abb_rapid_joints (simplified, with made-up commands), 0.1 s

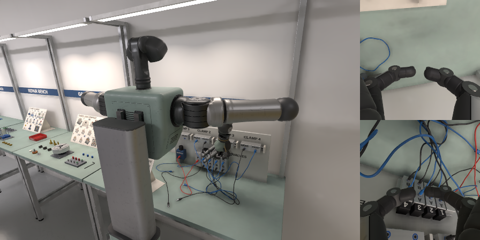R joints 89 61 -107 131 -63 -20 33, 424 -222 205, 21 15 -97, -53 85 2, 11, tips 0 -15 129, 23 102 129, 0 14 131, -23 102 129. L joints 85 75 -98 106 -74 -5 11, 460 432 201, 7 -2 -100, 33 94 0, 11, tips 0 15 129, 23 -103 129, 0 -14 130, -23 -103 129. Torso joints 922. Base. Camera -587 -534 793, 83 47 -31, 48 -87 -5
T_ROB_R: MoveAbsJ [89.3,61.4,-107.3,131.0,-63.3,-19.5,32.9], v10, fine, tool0;
T_ROB_R: g_MoveTo 11.3;
T_ROB_R: Set_thumb [0.0,-15.4,128.7];
T_ROB_R: Set_index [23.0,102.3,129.5];
T_ROB_R: Set_middle [0.0,13.6,130.7];
T_ROB_R: Set_ring [-23.0,102.3,129.0];
T_ROB_L: MoveAbsJ [85.5,74.8,-98.4,106.1,-74.1,-5.5,11.1], v10, fine, tool0;
T_ROB_L: g_MoveTo 11.3;
T_ROB_L: Set_thumb [0.0,15.2,128.7];
T_ROB_L: Set_index [23.0,-102.9,128.9];
T_ROB_L: Set_middle [0.0,-13.8,130.5];
T_ROB_L: Set_ring [-23.0,-102.9,129.0];
Set_torso [922.1];
Set_base [0.0,0.0,0.0];

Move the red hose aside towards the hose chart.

T_ROB_R: MoveAbsJ [83.8,59.0,-108.4,133.2,-58.3,-26.1,27.9], v300, fine, tool0;
T_ROB_R: g_MoveTo 11.1;
T_ROB_R: Set_thumb [0.0,-15.0,128.8];
T_ROB_R: Set_index [23.0,101.9,129.9];
T_ROB_R: Set_middle [0.0,14.4,131.0];
T_ROB_R: Set_ring [-23.0,102.4,128.9];
T_ROB_L: MoveAbsJ [85.4,74.8,-98.4,106.0,-73.9,-5.5,11.1], v10, fine, tool0;
T_ROB_L: g_MoveTo 11.8;
T_ROB_L: Set_thumb [0.0,15.5,128.8];
T_ROB_L: Set_index [23.0,-103.0,129.1];
T_ROB_L: Set_middle [0.0,-14.3,130.8];
T_ROB_L: Set_ring [-23.0,-102.7,128.9];
Set_torso [923.1];
Set_base [0.2,0.0,0.0];
